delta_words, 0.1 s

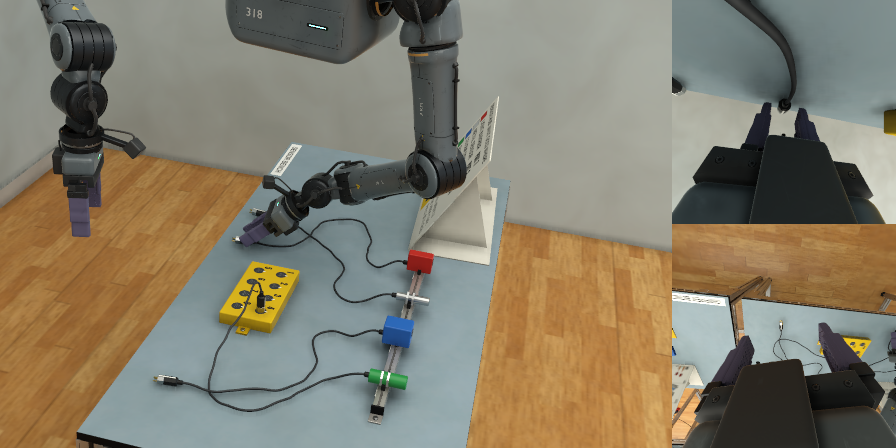R -355 744 1321, 1 100 -1, -6 1 100, 94. L -116 1043 1810, -75 66 8, -10 0 -99, 36. Base. Camera 1069, 4 48 88, 100 -8 0

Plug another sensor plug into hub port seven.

R right 0 L left 2 down 6 away 1 tipaway 0 B500500500
